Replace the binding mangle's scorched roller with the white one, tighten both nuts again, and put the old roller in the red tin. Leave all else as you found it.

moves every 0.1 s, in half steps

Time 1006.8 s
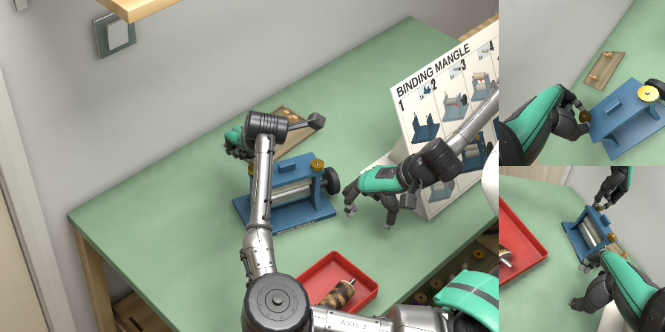C545 R562772490500600500413500550059t515510624i524584626m506584625r490540566l479539560e647706534 L504754507500600500530500405011t512471624i516435625m506456570r490459562l479460556e512724401

Lt498483495i503517494
Lt499482495i505517494
Lt498481496
Lt498480496i503517495
Lt498479496i501518495
Li501518495
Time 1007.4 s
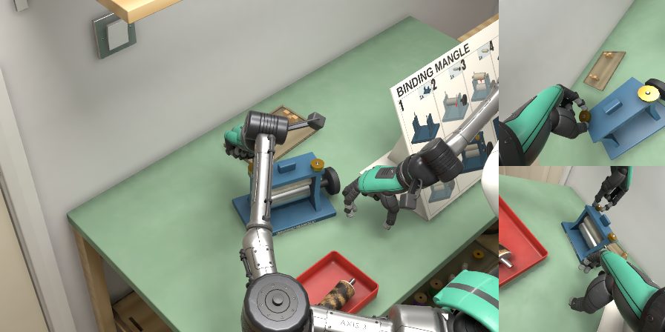C545 R562771490500600500413500550059t515510624i524584626m506584625r490540566l479539560e647706534 L504754507500600500531500405009t509470625i523437625m506456570r490459562l479460556e512724401

Lt500479496i499519494
Lt491496499i504503499
Lt490498499i504498500
Lt492500498i504496500
Lt500503499i499494500
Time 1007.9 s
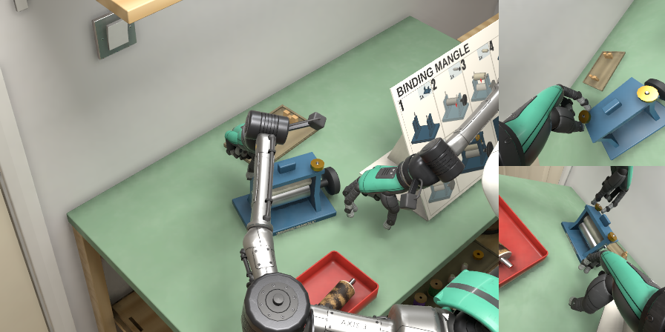C545 R562772490500600500413500550059t515510624i524584626m506584625r490540566l479539560e647706534 L504754507500600500530500405005t498468625i531440625m506456570r490459562l479460556e512724401

Lt508507500i492492500
L502496499t514508500i487492500
Lt513506500i487495500
Lt509498499i493503499
Lt504488498i498512498
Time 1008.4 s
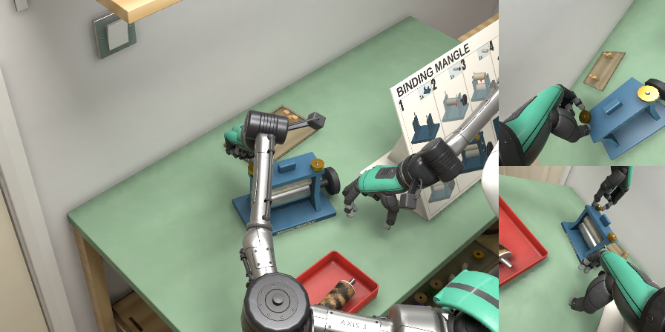C545 R562772490500600500413500550059t515510624i524584626m506584625r490540566l479539560e647706534 L504754507500600500530500405017t513475624i516431625m506456570r490459562l479460556e512724401

Lt502482496i501518496
Lt498483496i502517496
Li503517495
Lt499483495
Lt499482495i504517494
Lt498481495
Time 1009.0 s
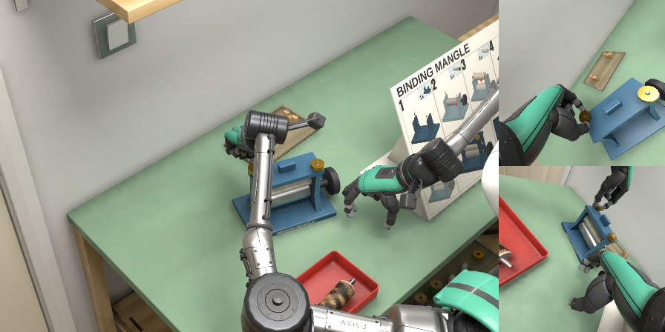C545 R562772490500600500413500550059t515510624i524584626m506584625r490540566l479539560e647706534 L504754507500600500530500405011t512471624i518436625m506456570r490459562l479460556e512724401

Li504518494
Lt498480496
Lt499479496i501518494
Li499518494
Lt492495499i504504500
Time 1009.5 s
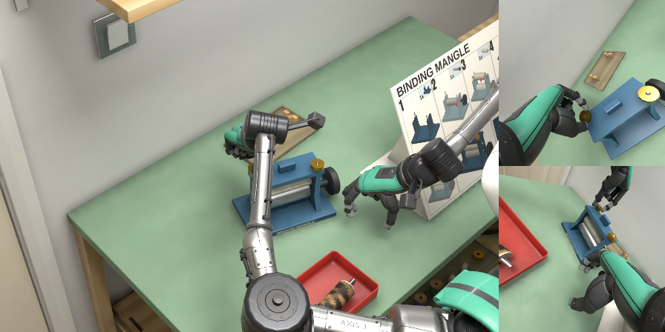C545 R562772490500600500413500550059t515510624i524584626m506584625r490540566l479539560e647706534 L504753507500600500531500405008t508469626i526438625m506456570r490459562l479460556e512724401

Lt490497499i505502500
Lt490498499i504499500
Lt497501499i501496500
Lt505506500i494493500
Lt512508500i488492500
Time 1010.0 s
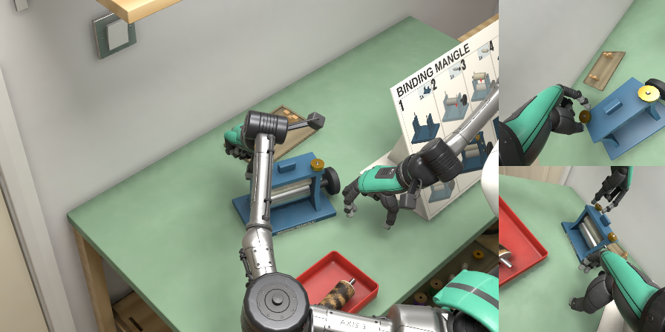C545 R561772490500600500413500550059t515510624i524584626m506584625r490540566l479539560e647706534 L504754507500600500530500405009t500469625i529436625m506456570r490459562l479460556e512724401

Lt515507500i486494500
Lt511502499i491500499
Lt506493498i496508498
Lt502484496i500516496
Lt502482496i502517496
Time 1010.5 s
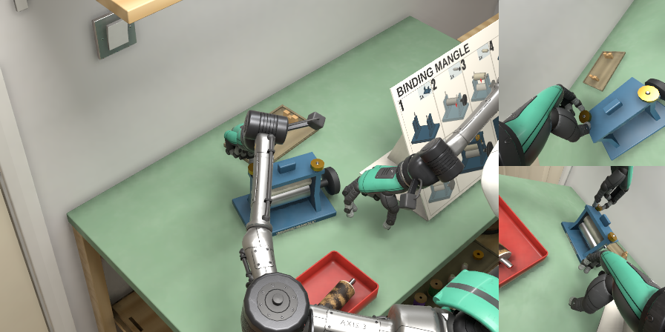C545 R562772490500600500413500550059t515510624i524584626m506584625r490540566l479539560e647706534 L504754507500600500530500405012t514472624i516435624m506456570r490459562l479460556e512724401

Lt498483496i502517496
Li503517495
Lt498483495i504517494
Lt498482495
Lt498481496i504517495
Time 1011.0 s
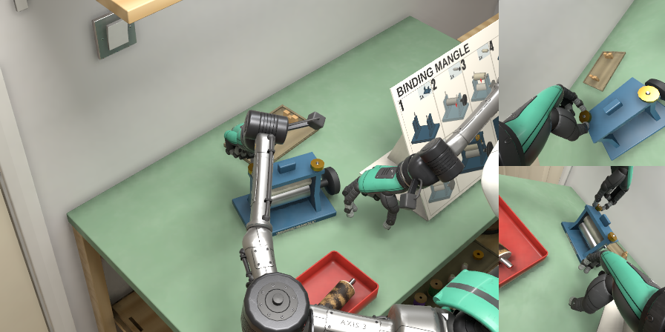C545 R562772490500600500413500550059t515510624i524584626m506584625r490540566l479539560e647706534 L504754507500600500530500405010t511471624i519436625m506456570r490459562l479460556e512724401

Lt499480496i503518495
Lt499479496i502518495
Li500518494
Lt500479496i497519494
Lt500487498i498512496
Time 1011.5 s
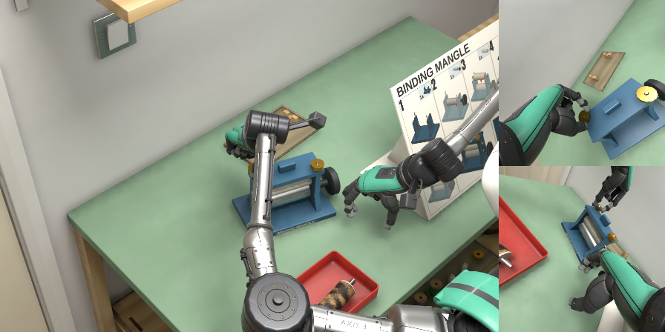C545 R562771490499600500413500550059t515510624i524584626m506584625r490540566l479539560e647706534 L505753507500600500530500405005t506468626i527442625m506456570r490459562l479460556e512724401

Lt495494499i501502499
Lt491499498i505497500
Lt493501498i503495500
Lt501505499i497492500
Lt510508500i489492500
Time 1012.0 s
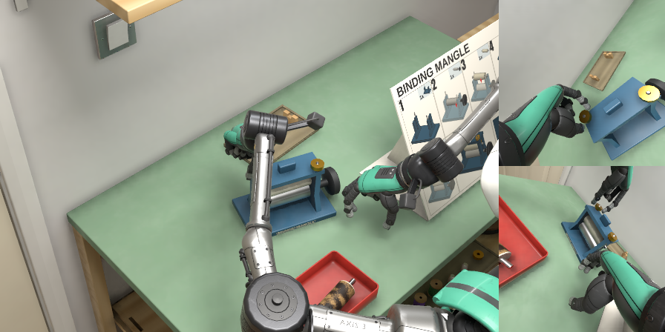C545 R561772490500600500413500550059t515510624i524584626m506584625r490540566l479539560e647706534 L504754507500600500530500405011t501471624i528435625m506456570r490459562l479460556e512724401

Lt514507500i486493500
Lt499499500i501501500
Lt501500500i499500500m500501502r500500501
Lt506501500i496499501m500501504r500501503l500500502
Lt509503500r500501503
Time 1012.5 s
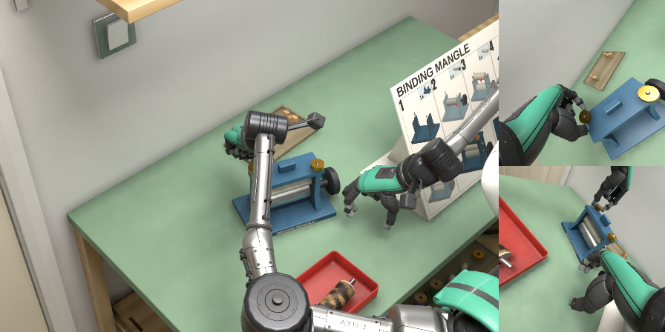C545 R562772490500600500413500550059t515510624i524584626m506584625r490540566l479539560e647706534 L504754507500600500530500405016t512475625i518431626m506457573r490459564l479460558e512724401

Lt506504500i496497500r500500502
L502500499i498498500m500500501r500500501l500501501
hold
L500502500t500501500i499499500l500501501
hold
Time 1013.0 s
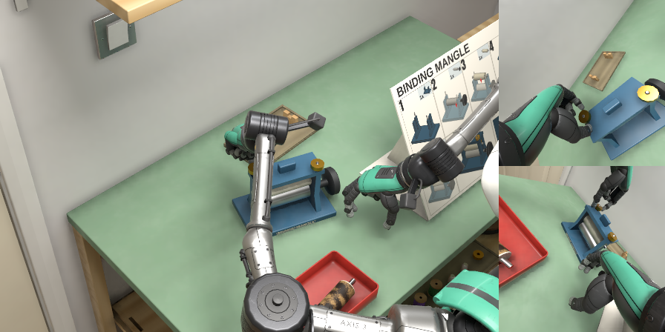C545 R562772490500600500413500550059t515510624i524584626m506584625r490540566l479539560e647706534 L504754507500600500530500405021t515478625i515428626m506457574r490459566l479461559e512724401

hold
hold
hold
hold
L502500499
hold
L500502500
hold
L500502500
hold
L500500500
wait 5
Lt500498500i500501500
Lt500494500i500505500
hold
Lt500494500i500505500
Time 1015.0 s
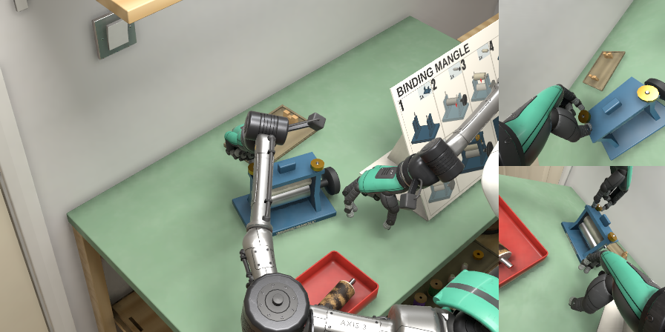C545 R562771490500600500413500550059t515510624i524584626m506584625r490540566l479539560e647706534 L504754507500600500530500405016t515475625i515432626m506457574r490459566l479461559e512724401

Lt500495500i500506500
Lt500497500i500503500
Lt500495498i500505498
L498502501t500489497i501510497m500500497r500500497l500500498
Lt501485495i502515495l501500497
L500502500t501485496i502514496m500500497r500500497
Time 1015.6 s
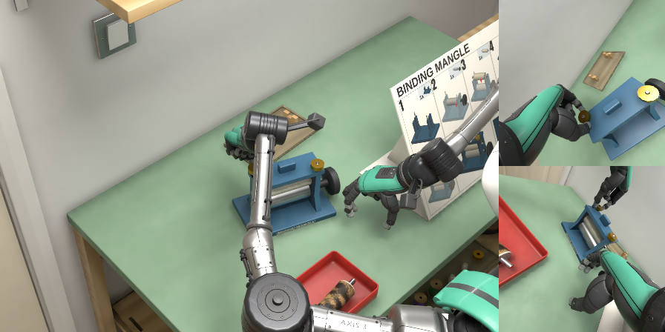C545 R562771490499600500413500550059t515510624i524584626m506584625r490540566l479539560e647706534 L504754507500600500530500405012t515472624i515435625m507456572r490460563l479461557e512724401

Lt501485496m500500497r500500497l501499497
Lm500500497
L500504500m500500497r500500497l500500498
Lm500500497r500499497l500500498
hold
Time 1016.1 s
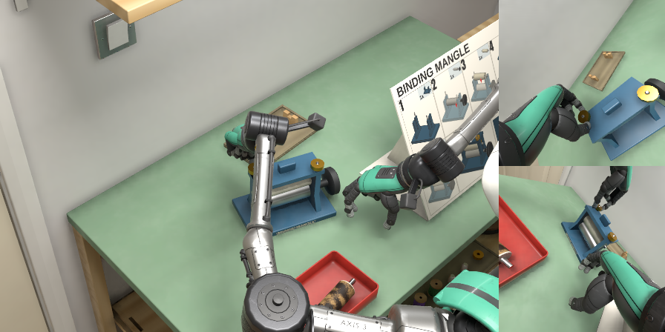C545 R562771490499600500413500550059t515510624i524584626m506584625r490540566l479539560e647706534 L504754507500600500530500405012t515472624i515435625m507456567r490459559l479460554e512725401

Lm500500497r500499497l500499498
hold
hold
Lm500499498r500499499l500499499
L498502501
hold
L500502500500500500500
L500504500
hold
hold
hold
hold
hold
L500502500
hold
hold
L500504500
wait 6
L498502501499504498500
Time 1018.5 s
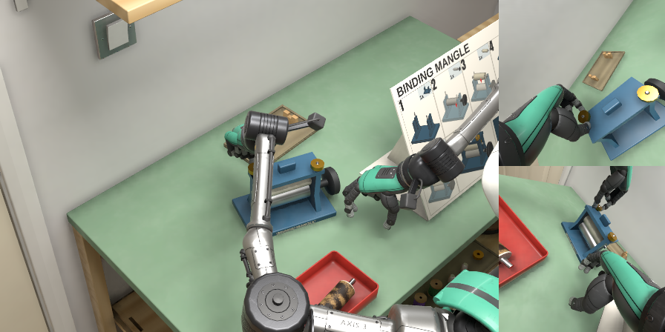C545 R562771490499600500413500550059t515510624i524584626m506584625r490540566l479539560e647706534 L504754507500600500530500405012t514472624i515435625m507455563r490458557l478459551e512725401

L498502501499516498500
L500504500500526500500
L500504500501530502500
L500502500500532500500
L500504500500534500500
